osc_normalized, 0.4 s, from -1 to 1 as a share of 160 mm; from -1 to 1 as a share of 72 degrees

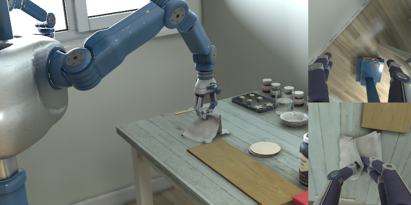R 547 -476 76, 0 1 -100, -81 59 1, 0, tips 0 -4 145, 12 11 144, -12 8 147. L 658 225 187, 0 0 -100, 0 -100 0, 126, tips 0 75 145, 12 -74 147, -12 -74 147. Camera -1117 -874 759, 88 32 -34, 31 -95 -8

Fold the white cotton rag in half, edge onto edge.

[0.249, -0.016, 0.258, -0.006, -0.002, -0.011, 1.00, 0.000, 0.000, 0.000, 0.000, 0.000, 0.000, 0.000, 0.000, 0.000, 0.000, 0.000, 0.000, 0.000, 0.000, 0.000, -1.00, 0.000, 0.000, 0.000, 0.000, 0.000, 0.000, 0.000, 0.000, 0.000]
